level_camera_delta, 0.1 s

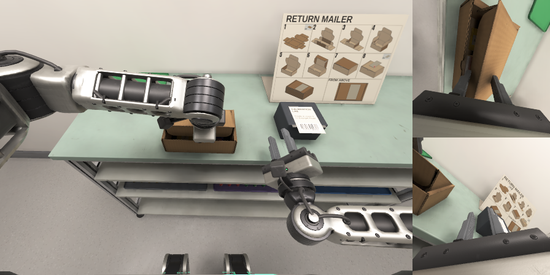R 192 344 272, 4 3 100, 59 -81 1, 30. L -2 350 321, 0 85 53, 2 -53 85, 46. Base. Head 0 52. Camera 444, 0 78 62, 100 0 0

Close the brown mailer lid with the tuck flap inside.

R533505502498499460500 L500499490457500500524 B500500500 E501500
